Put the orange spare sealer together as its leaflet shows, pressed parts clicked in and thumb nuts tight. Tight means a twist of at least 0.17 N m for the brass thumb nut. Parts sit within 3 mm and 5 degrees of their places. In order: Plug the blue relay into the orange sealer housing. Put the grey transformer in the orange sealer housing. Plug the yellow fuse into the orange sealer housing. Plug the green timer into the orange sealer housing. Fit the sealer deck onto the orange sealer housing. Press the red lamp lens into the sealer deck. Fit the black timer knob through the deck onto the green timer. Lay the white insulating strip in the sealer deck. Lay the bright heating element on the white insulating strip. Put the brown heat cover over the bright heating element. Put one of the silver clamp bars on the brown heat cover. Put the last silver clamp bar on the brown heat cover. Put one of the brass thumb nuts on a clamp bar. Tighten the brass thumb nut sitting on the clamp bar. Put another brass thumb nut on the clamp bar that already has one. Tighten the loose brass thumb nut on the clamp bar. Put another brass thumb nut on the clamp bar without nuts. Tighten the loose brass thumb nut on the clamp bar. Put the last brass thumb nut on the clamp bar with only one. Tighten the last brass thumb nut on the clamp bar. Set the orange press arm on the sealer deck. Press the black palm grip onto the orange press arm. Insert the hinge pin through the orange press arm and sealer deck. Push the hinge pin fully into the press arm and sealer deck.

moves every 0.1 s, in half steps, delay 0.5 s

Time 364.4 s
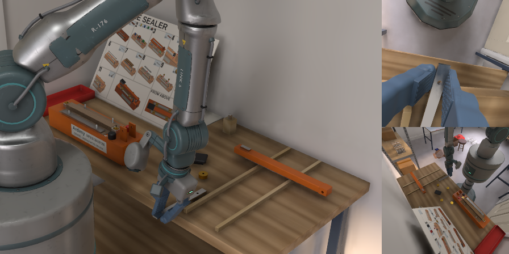C528 R486720561479595521432470567015e495564546

hold
R497498499
hold
E498500
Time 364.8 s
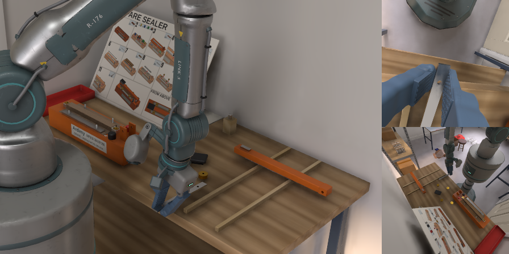C528 R486715561479595521432470567015e491559545

E483500
E456500
E422500
E389500
E365500
E353500
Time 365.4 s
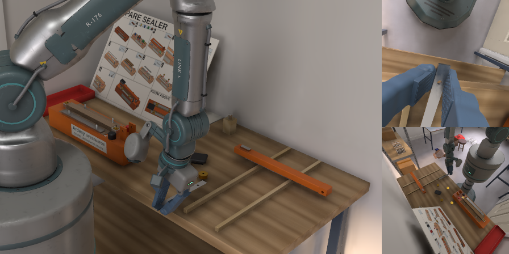C528 R486714561479595521432470567015e490558545

E354500
E368500
E394500
E431500
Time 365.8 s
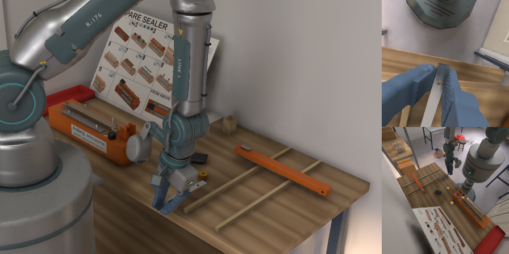C528 R486714561479595521432470567015e490558545

hold
hold
hold
hold
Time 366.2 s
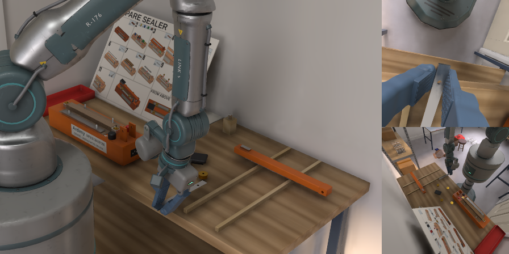C528 R486714561479595521432470567015e490558545

hold
hold
R501480516498508499500
R505460531497516498500
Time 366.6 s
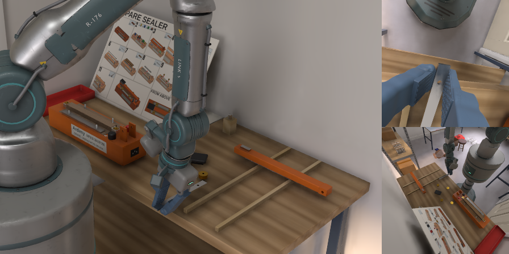C528 R486714561479595521432470567015e490558545

R508440547495524497500
R508430558495530497500
R502432567495534497500
R493444569495534497500
R483460569495536497500
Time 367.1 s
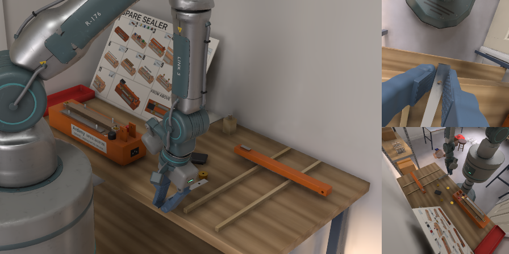C528 R486711564481596521436471571015e486555546

R476472570494536498500
R470478570494536500500
R467478570492534500500
R467480569492534498500
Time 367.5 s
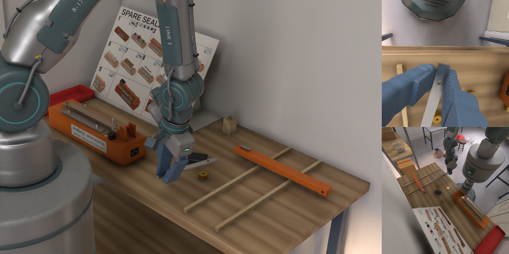C528 R487699575487597520451476584015e475546550

R465482569492536499500
R466482569494538499500
R467480568494536500500
R467480568492536500500
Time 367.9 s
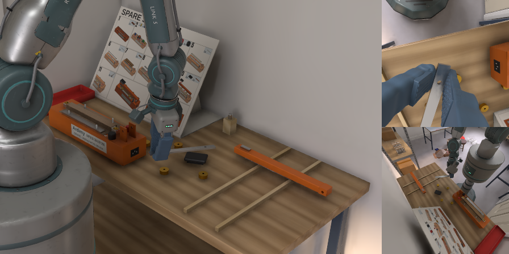C528 R482694591493598517476482595015e461540560

R467482568492536501500
R466484571492536499500
R464484571492536499500
R458486574492536500500
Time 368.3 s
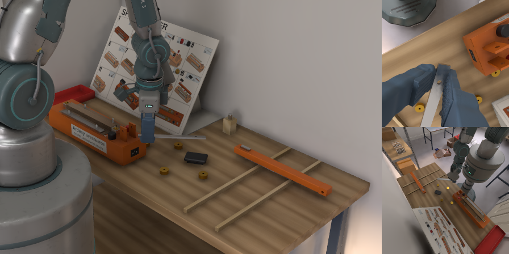C528 R476691604497599512498488599015e454540566

R449490575492534502500
R440494577494530502500
R434500575495526504500
R430502573495524504500
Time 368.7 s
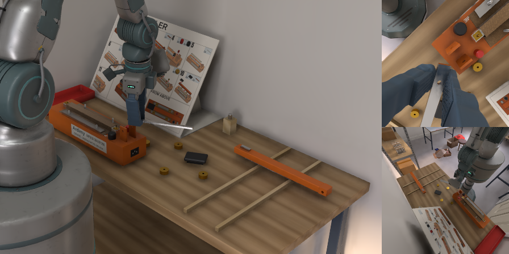C528 R468687621500600505526495597015e444541575

R431502572494524505500
R431502573494522506500
R430504573494522506500
R431506569495522503500
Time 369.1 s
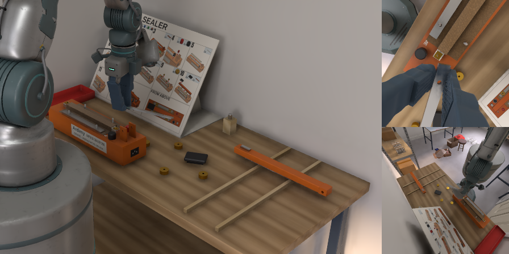C528 R456687637500600499546501589015e437545584

R437510563495520503500
R453522548498514504500
R471534534
R482540520501502502500
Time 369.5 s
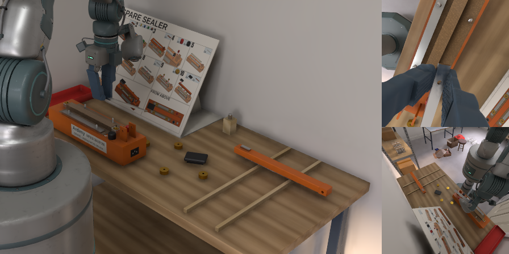C528 R441688653496600494560507580015e430552594

R487538513
R491532508
R494520505
R497508503
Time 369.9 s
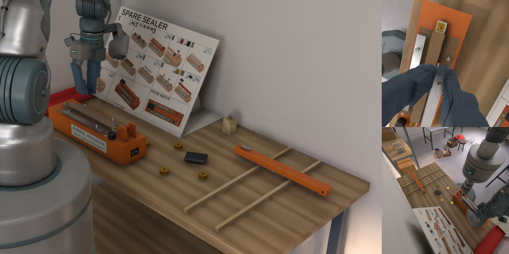C528 R432692663494599492568510573015e427558601

hold
hold
hold
hold
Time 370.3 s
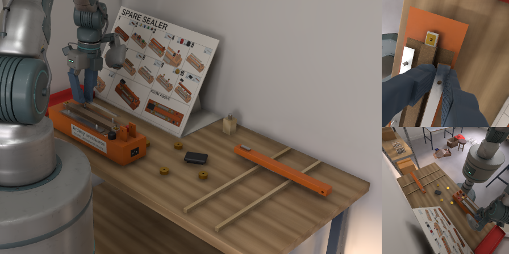C528 R429700666493599492568510573015e426565606

hold
R503496495
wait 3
R499500496
R499504496
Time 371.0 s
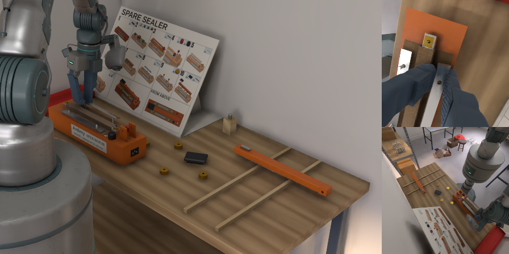C528 R429700667493599493568510573015e425566607

R499506496
R499504496
hold
R500498497501500502500
R500498497
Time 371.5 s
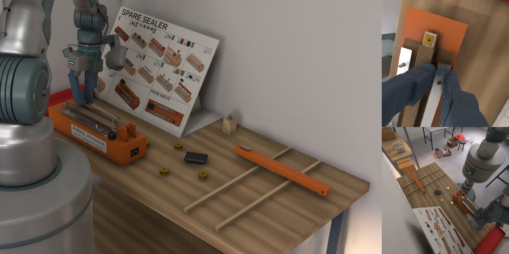C528 R429701666493599493568510573015e426566607

hold
hold
R499500498
R499502498
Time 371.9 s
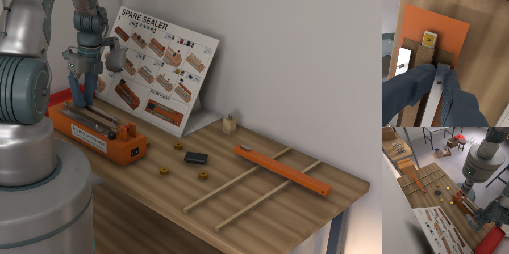C528 R429702666493599493568510573015e426567607

hold
hold
R500500497502500499514
R499498498502500499504
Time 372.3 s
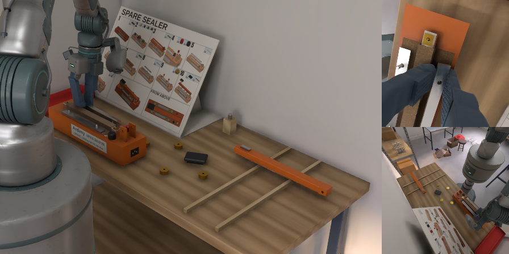C528 R429702666492599493568510573015e426567607

hold
R496504493
hold
hold
hold
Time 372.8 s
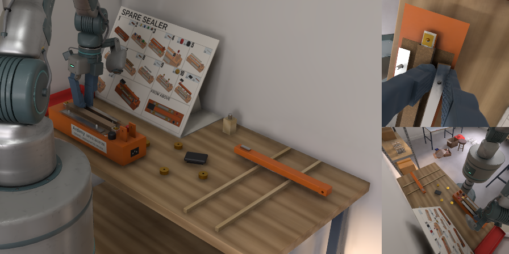C528 R429702666493599493568510573018e426567607

R500500497
R502496499
R504488499502500499504
R504480499503500497505
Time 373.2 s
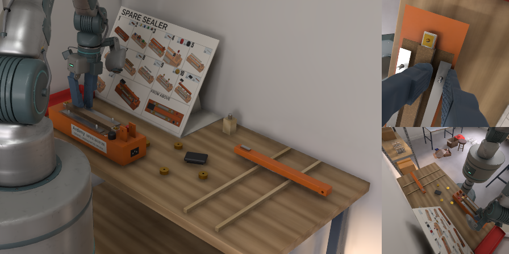C528 R429702666493599493568510573019e426567607

R506470498505500496500
R507464496506500495503
R509460498508502493500
R507462496506502492500
R506468497505500493500
R504478496504500496500
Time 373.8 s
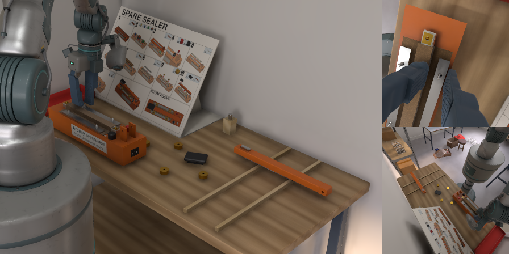C528 R430699666494600495568508573024e426564606

R503488497
R502494496500500500505
hold
hold
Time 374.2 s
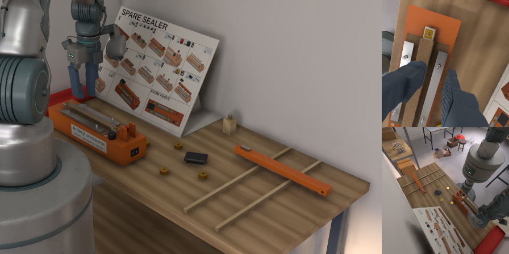C528 R432692666499600499569501573027e424558601

hold
R500496497501500499505
R500496497501500499505
R499498499500500500497
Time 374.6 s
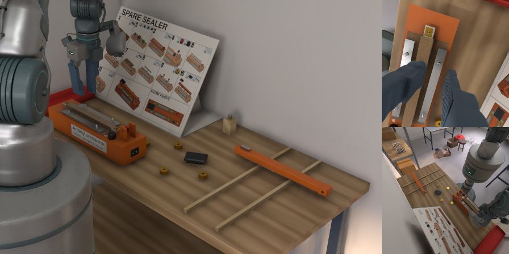C528 R432691666500600500569500573027e424557600

hold
hold
R500496497
hold
R506496495500496500500
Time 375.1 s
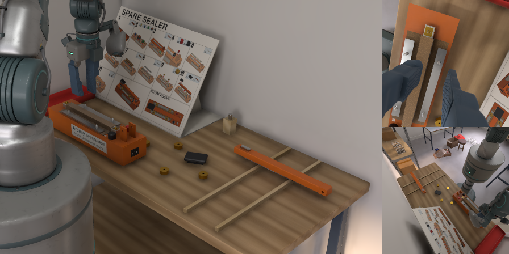C528 R432691666500600500569500573032e424557600

R514498489501488499500
R526500484504478499500
R537498478504468499500
R544498478504464499500
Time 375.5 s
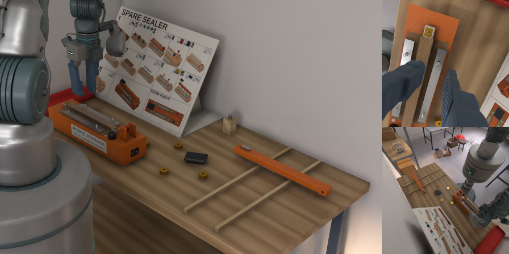C528 R432691666500600500569500573029e424557600

R545498477503462498500
R545500477503462498504
R544498476504462498500
R544498476504462498500
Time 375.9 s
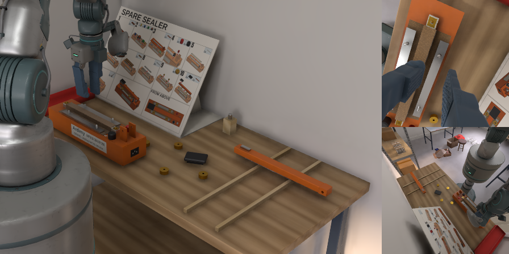C528 R437691664500600502557498582029e427556599

R544498475504462499500
R542502475504464499500
R540504476504464499500
R537508478504462499500
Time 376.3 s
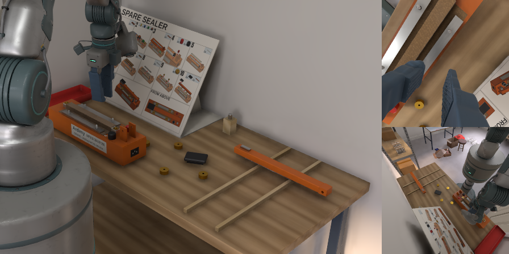C528 R446691659500600504533496594030e432554596

R532508481504462500500
R529510481504462500503
R526512483504462500503
R524514482504462500503
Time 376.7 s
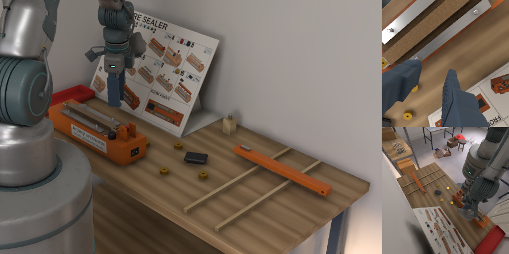C528 R454692655500600507510493599033e436553594

R523514483504462501495
R520514484504462501500
R519516485504464501500
R518516485504464501500
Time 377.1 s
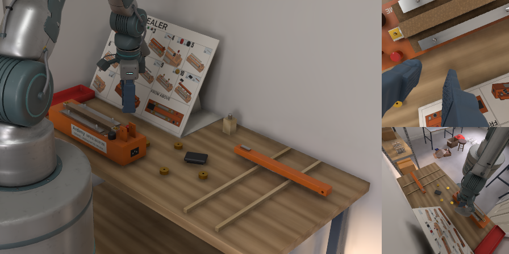C528 R462695651497600509479490597037e442554593

R520518485502462501500
R520524483502462501500
R518536483503464502500
R514544483504474501500
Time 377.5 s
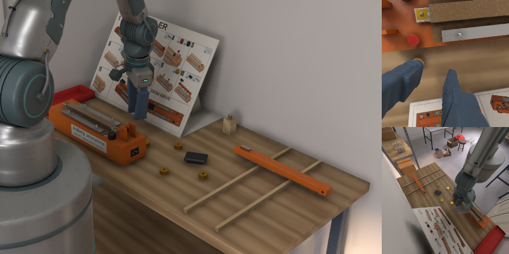C528 R466698649494599511454487588032e447556593

R508548486503486500500
R502542489
R498532493
R498516496
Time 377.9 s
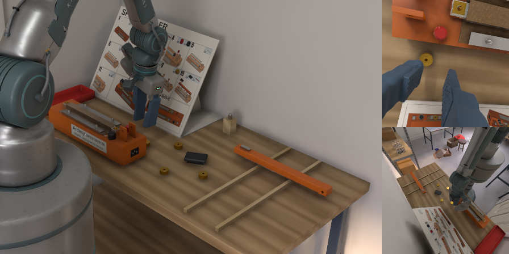C528 R470704646490599510433485572032e453560594

R500506497
hold
hold
hold
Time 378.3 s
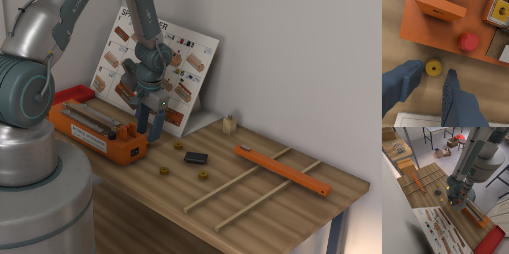C528 R471713644489599511428485568032e456566597

R501504499500500500503
R501510499500500500496
R503516497
R501514496
R501508496500500500505
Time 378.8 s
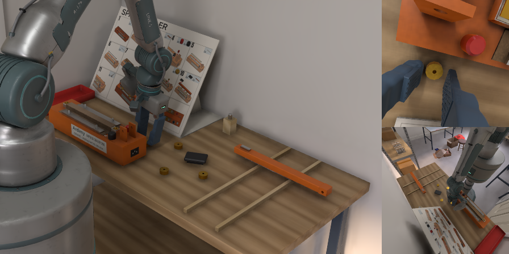C528 R471715644489599511428485568032e456567597

hold
hold
hold
hold
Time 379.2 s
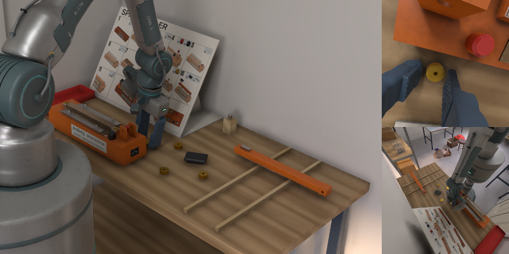C528 R472717644489599510428485568028e457568598

hold
R500498497500500500495
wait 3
R500496497500500500492
hold
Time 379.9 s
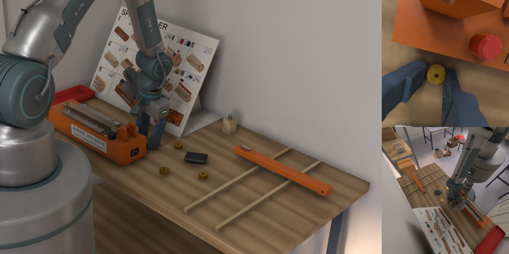C528 R472718644489599510428485568026e457570599

hold
R499498499
R499498499500500500492
hold
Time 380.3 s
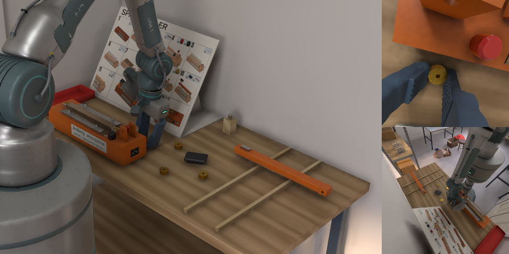C528 R472718644489599510428485568022e457570599

hold
hold
R497476500
R490454505
R484428512
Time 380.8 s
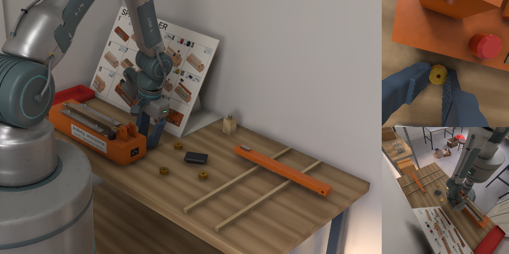C528 R472718644489599510428485568022e457570599

R475418516
R459422525
R441438533
R427458537
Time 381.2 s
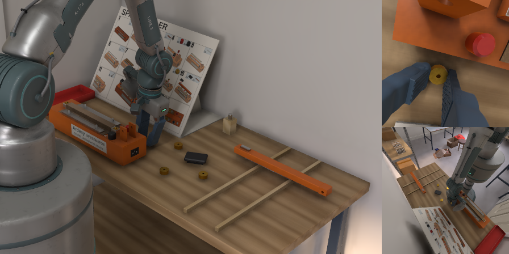C528 R471716645489599510428485568022e457569599

R421468537
R418472537
R418474537
R424484534
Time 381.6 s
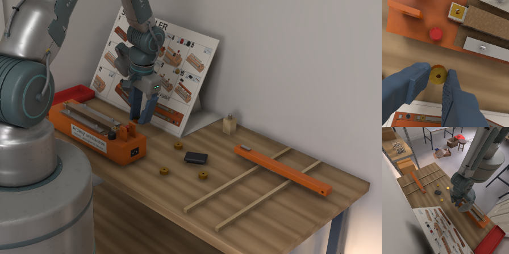C528 R463699650489599510428485568022e447557594

R432492530
R443502527
R453508522
R460512518
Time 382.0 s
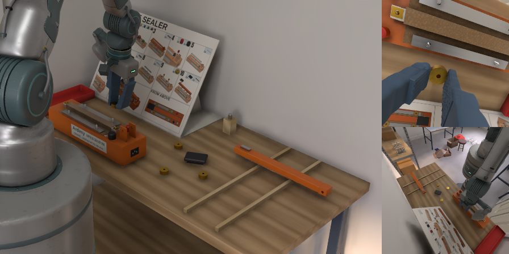C528 R446694658489599510428486568022e436555595

R464512516
R471508511
R478506507
R489502503
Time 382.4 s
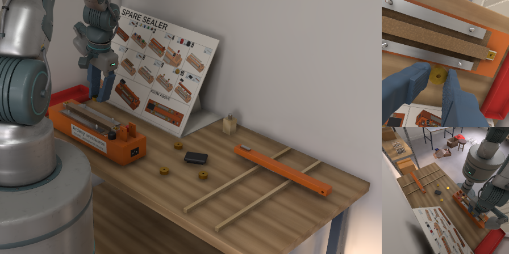C528 R434694664489599510428486568022e430556599

hold
hold
hold
R500498497
